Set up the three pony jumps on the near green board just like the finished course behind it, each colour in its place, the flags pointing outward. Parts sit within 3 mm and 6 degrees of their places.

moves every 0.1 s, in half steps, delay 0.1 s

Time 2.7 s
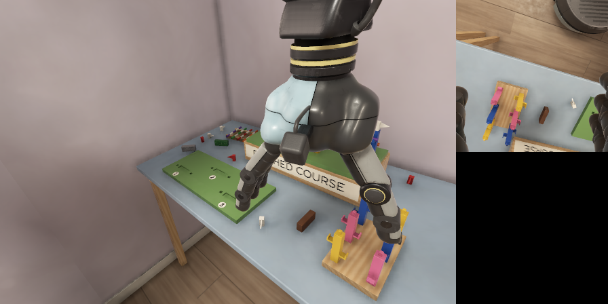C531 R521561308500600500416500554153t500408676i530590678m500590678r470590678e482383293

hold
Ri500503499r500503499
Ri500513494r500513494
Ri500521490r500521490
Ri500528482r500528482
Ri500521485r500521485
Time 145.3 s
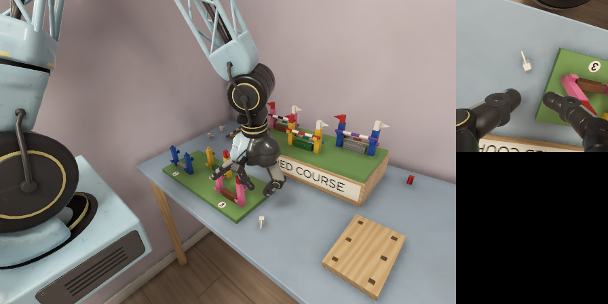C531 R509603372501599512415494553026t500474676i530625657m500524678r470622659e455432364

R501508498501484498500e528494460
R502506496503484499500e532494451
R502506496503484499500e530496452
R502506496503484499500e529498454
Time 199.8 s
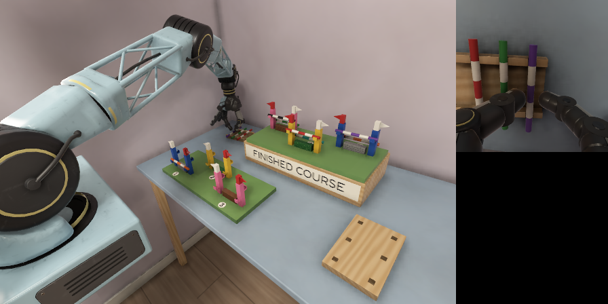C531 R493628531500600500422500563015t500480676i530623658m500518678r470624657e471514426

R500518500t500502500m500497500
R501510498t500505500m500495500
R503502499m500495500
Rt500501500m500498500
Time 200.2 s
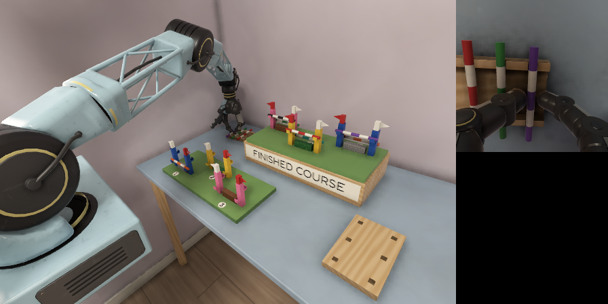C531 R494631530500600500422500563009t500483676i530623658m500515678r470624657e471516427

R500500500t500506498i500499500m500490496r500497503
Rt500511495i500495504m500482491r500493506
Rt500513494i500492507m500480490r500493506
Rt500513494i500492506r500492506
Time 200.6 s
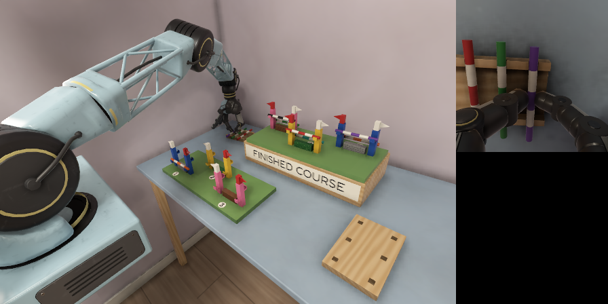C531 R494631530500600500422500563005t500484675i530616664m500512677r470619661e471516427

Rt500514494i500494504m500480491r500492506
R500496500t500515494i500495503m500478490r500492506
R500484500i500493504r500492505
R495474491500502500500i500492505r500492505
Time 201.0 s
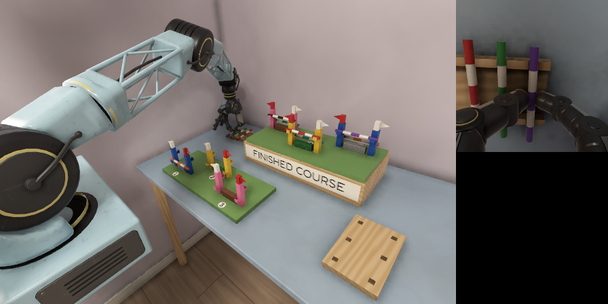C531 R494630531500600500422500563004t500485675i530609669m500512677r470611668e471515426

R481468470500508500500i500492505r500492505
R464468447500518500500t500514494i500493504m500479490r500492505
R451468428500534500500t500513494i500496502r500492505
R442474418500548500500
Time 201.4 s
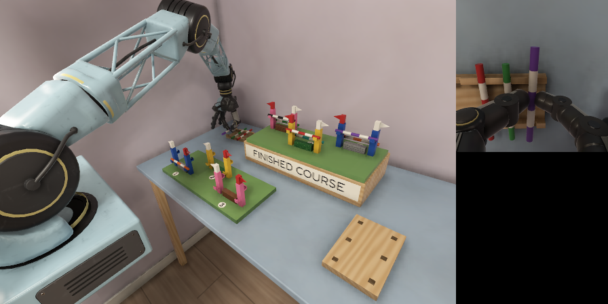C531 R487623520500600501432500573004t500485675i530600674m500512677r470601674e470496421

R438478412499562502500i500498501m500480491r500497501
R433480408499572502500
R431478404497578501500
R428478401497580501500t500512495i500498501r500497501
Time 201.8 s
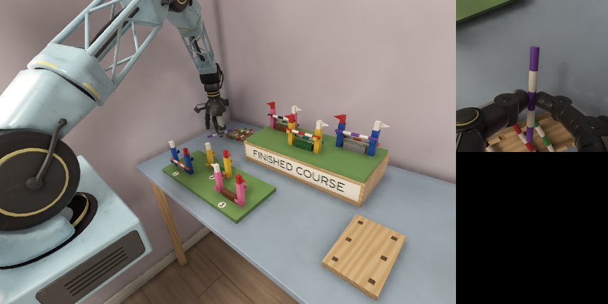C531 R473619500501600501477499597004t500485675i530599675m500512677r470598675e460474413

R430476400499580502500
R430476400497580501500
R430476402497580501500
R429478403497578501500
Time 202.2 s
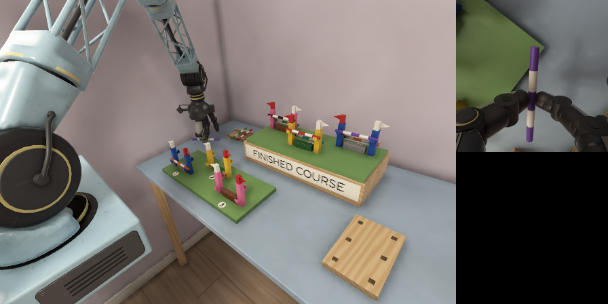C531 R458614479501600501537499593004t500485675i530597676m500512677r470595676e443456405

R433478409497566501500
R438482416497552501500
R449490432497534501500
R459498445497516501500
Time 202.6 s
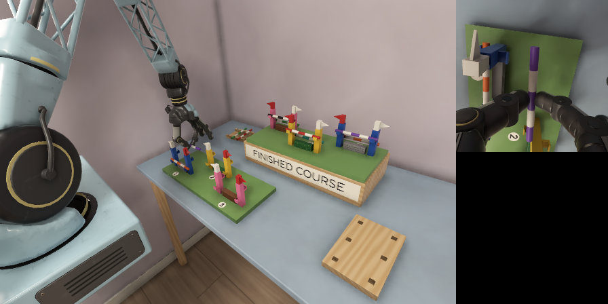C531 R444610461501600501571499570004t500485675i530597676m500512677r470595676e430445397

R474506465497506501500
R488510484
R495508496
hold
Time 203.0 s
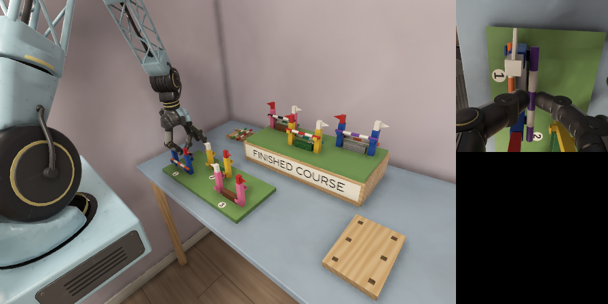C531 R441612456500600500573500568004t500485675i530597676m500512677r470595676e428444396

hold
hold
Ri500499500m500481492
R501502498500498500500
R502506496
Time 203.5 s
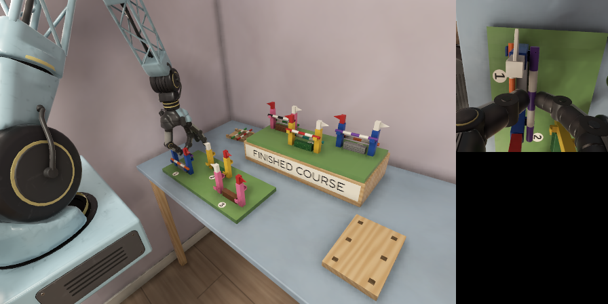C531 R441612456500600500573500568004t500485675i530596676m500513677r470595676e428444396

R502508496502498501500i500498500
R501508498
R501508498
R500508500t500511495m500482492
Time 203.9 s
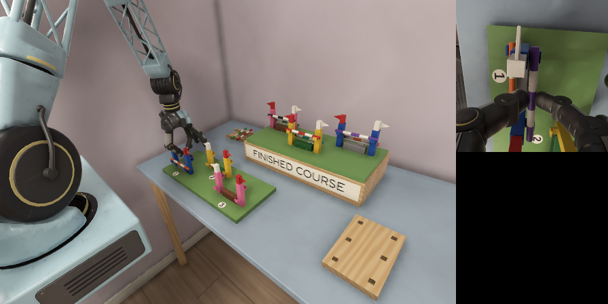C531 R441613455500600501572500569004t500485675i530594676m500513677r470595676e429445397

R500508500
R500508500
hold
hold
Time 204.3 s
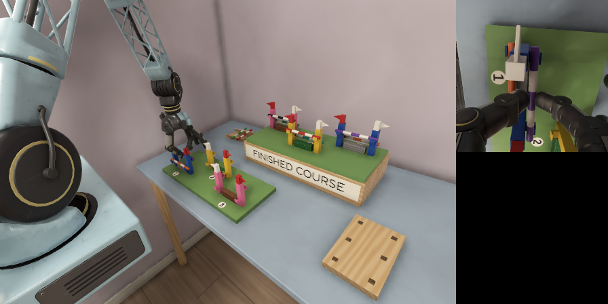C531 R441615455500600500572500569004t500485675i530594676m500513677r470595676e430446398

hold
R500500500t500507497m500489496
R500502500t500501500m500498500
Rt500499500m500501500
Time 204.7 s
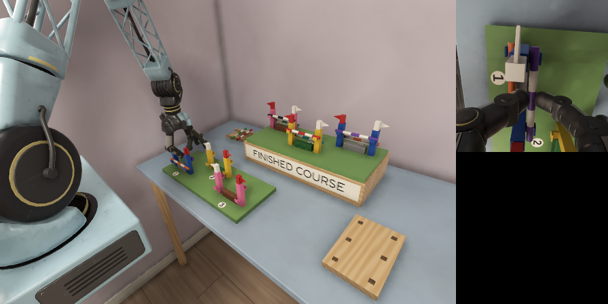C531 R441615455500600500572500569005t500485675i530594676m500513678r470595676e430446398

hold
R500496500t500499499m500500499
R500492500t500499500m500500499
R501480498t500496500i500502499m500504500r500502499
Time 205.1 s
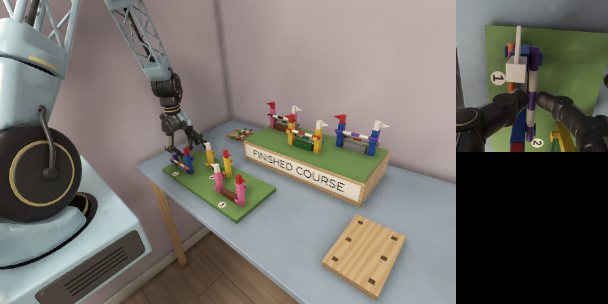C531 R441615455500600501572500569008t500483675i530594676m500515678r470595676e429446397

R504472502t500496500
R512470512500502500500i500504498m500504500r500504498
R523474527500506500500t500499500i500516492m500501500r500515492
R543490547501516498500i500520489m500499500r500517490
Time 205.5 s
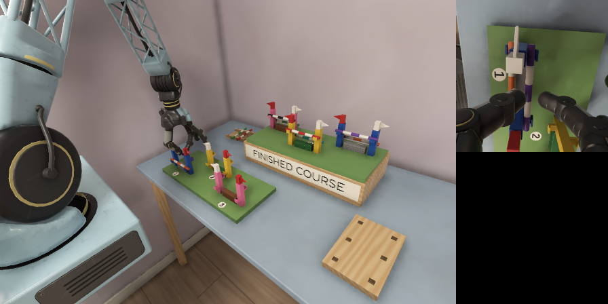C531 R442609457500600501573499568016t500480675i530597675m500518678r470597675e430443395

R562506568501530498500r500516490
R574516585501548498500i500514490r500515489
R582520592502564496500t500500501i500511492r500511491
R582522597503570493500r500509493
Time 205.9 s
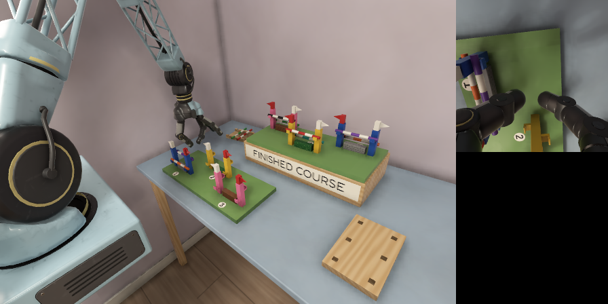C531 R456611473502600501589498545014t500480675i530618663m500517678r470617663e432453405

R583522600503572493500i500504496m500501500r500505496
R583522600503572493500
R584520598501572494500i500503497
R578520595501570494500
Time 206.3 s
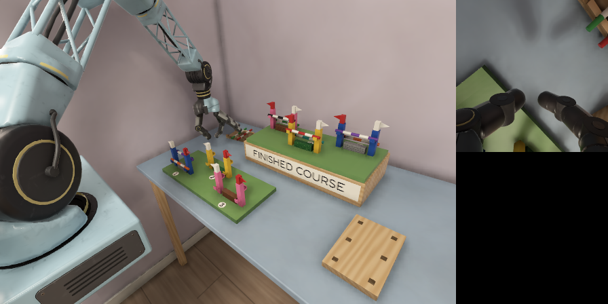C531 R474615494506600499600494493015t500480676i530620661m500518678r470624657e431472420

R576522590501566494500i500505496
R571520581501556494500i500505496
R567518575501546494500
R560516568502534496500i500501499
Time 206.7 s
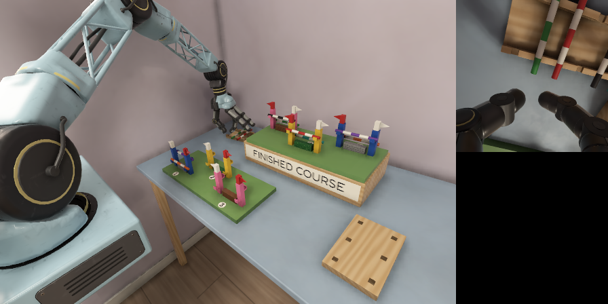C531 R490619513508599494585490449015t500480676i530624658m500518678r470624657e435495432

R549516558503520499500i500501499
R537516540503508499500
R519516521i500502498
R508510508
